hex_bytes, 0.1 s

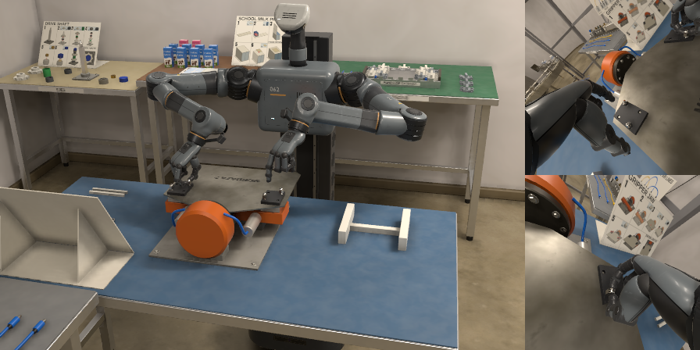R -274 868 1850, 0 100 2, -78 1 -63, 0, tips 16 33 108, 25 55 109, 6 45 64, -14 43 57. L 37 798 1761, 0 100 0, 65 1 76, 57, tips 17 4 123, 28 -96 125, 6 -43 75, -13 -40 67. Base. Camera 990, -1 41 91, 100 3 0

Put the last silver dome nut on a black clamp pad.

8048077EC8077F67EBF9A7FA7EE80380080080080080080080080080080E8118A37F680A7569698017D97CD80482D7CD800800800800800800801800803
